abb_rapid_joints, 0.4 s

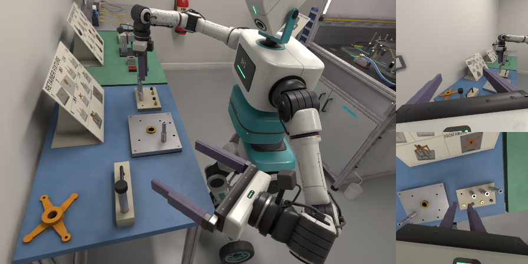R joints 92 44 -79 89 -88 102 56, 508 -248 183, 0 0 -100, -19 -98 0, 34. L joints -12 47 61 106 -57 81 -44, 396 435 344, 73 -68 -7, -68 -73 2, 128. Torso joints 358. Base. Camera 446 761 709, -17 -75 -64, -99 13 11
T_ROB_R: MoveAbsJ [92.4,43.9,-79.3,88.6,-88.5,102.4,55.8], vmax, fine, tool0;
T_ROB_R: g_MoveTo 33.7;
T_ROB_L: MoveAbsJ [-12.4,47.4,60.7,105.5,-57.2,80.6,-44.2], vmax, fine, tool0;
T_ROB_L: g_MoveTo 128.0;
Set_torso [358.4];
Set_base [0.0,0.0,0.0];

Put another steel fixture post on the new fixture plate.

T_ROB_R: MoveAbsJ [89.0,47.2,-80.4,84.8,-91.6,98.9,31.3], vmax, fine, tool0;
